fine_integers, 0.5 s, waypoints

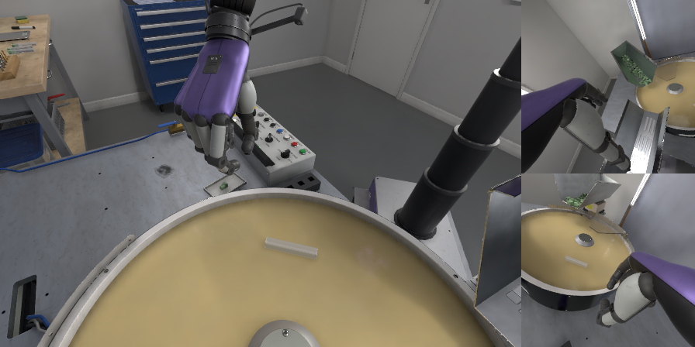R 591 -738 1007, -1 18 -98, 98 -17 -4, 17, tips 29 51 196, 30 113 198, 11 76 130, -17 70 115, -38 69 104. L 652 -123 1489, 0 0 -100, -100 0 0, 168, tips 26 18 216, 37 -182 218, 7 -183 219, -22 -184 213, -49 -181 180. Camera 1017 -583 1379, -72 -18 -67, -26 97 1
59104,-73787,100743,-22885,-19256,-1586,1705,2925,5125,19600,2978,11291,19829,1102,7609,12982,-1741,7026,11544,-3758,6851,10436,65216,-12336,148895,22219,-22208,51,16800,2627,1847,21621,3686,-18237,21831,704,-18296,21925,-2194,-18398,21275,-4913,-18075,18002

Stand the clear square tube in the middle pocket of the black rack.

73447,-62890,95879,-20381,-20696,-3289,1727,2935,5071,19622,2971,11267,19827,1118,7634,13018,-1748,7027,11538,-3650,6860,10421,65177,-12348,148889,22215,-22213,-9,16800,2627,1847,21621,3686,-18237,21831,704,-18296,21925,-2194,-18398,21275,-4914,-18075,18002
